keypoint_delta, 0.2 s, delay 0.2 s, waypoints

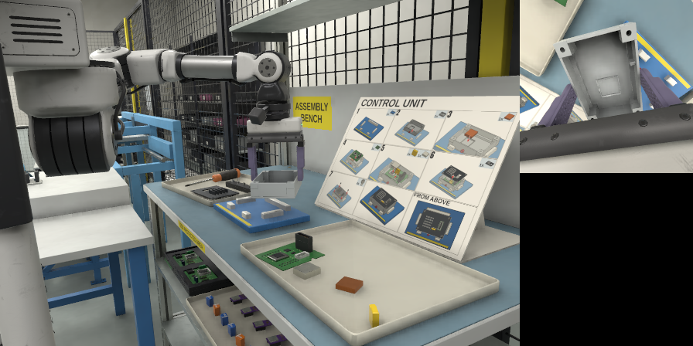R 29 180 853, 1 100 0, -98 1 20, 89. Base. Camera 1145, -1 20 98, 100 5 0

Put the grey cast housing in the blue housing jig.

R461504569482501564515500434 B499500500
